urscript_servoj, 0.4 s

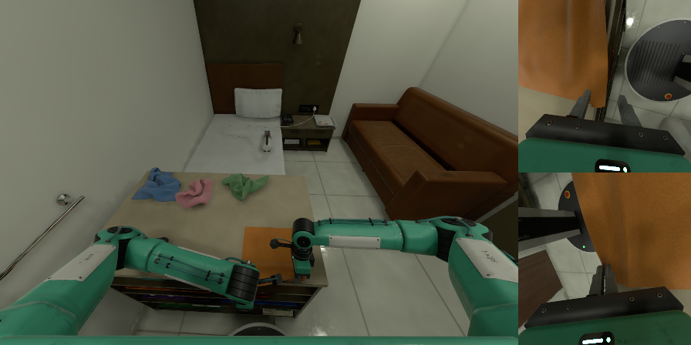R joints 57 40 -97 115 75 -80 -11, 343 -137 818, -34 1 -94, 94 -4 -34, 3. L joints 50 25 -102 126 32 -93 12, 317 38 824, 22 -1 -98, -98 4 -22, 52. Torso joints 723. Base. Head 0 42. Camera 138 0 1520, 74 0 -67, 0 -100 0
servoj([1.0018, 0.6945, -1.6862, 2.0098, 1.3063, -1.4009, -0.1863]) # right
rq_move(247) # right
servoj([0.8699, 0.4337, -1.7729, 2.1997, 0.5507, -1.6267, 0.2103]) # left
rq_move(134) # left
set_torso([0.723])
set_base([0.000, 0.000, 0.0000])
set_head([0.0014, 0.7340])

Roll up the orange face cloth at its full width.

servoj([1.0010, 0.6944, -1.6867, 2.0086, 1.3057, -1.4000, -0.1872]) # right
rq_move(240) # right
servoj([0.8308, 0.3966, -1.9130, 2.2090, 0.1919, -1.7123, 0.3108]) # left
set_head([0.0032, 0.7338])
